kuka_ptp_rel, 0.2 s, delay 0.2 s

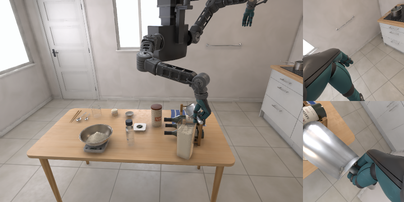R joints 75 49 -83 67 82 -74 -44, 611 -410 376, -17 -52 -84, 44 72 -53, 0, tips 17 50 120, 24 53 126, 6 42 119, -10 43 56. L joints 1 140 6 92 111 -115 128, 377 529 801, 6 -1 -100, 61 -79 4, 96, tips 15 12 123, 21 -106 124, 4 -106 125, -13 -107 122. Torso joints 652. Base. Camera 1087 -1088 889, -70 56 -44, 64 77 -2

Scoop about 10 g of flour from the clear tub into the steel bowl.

R: PTP_REL {A1 0.42, A2 1.74, A3 -0.83, A4 6.60, A5 -5.91, A6 2.57, A7 1.65}
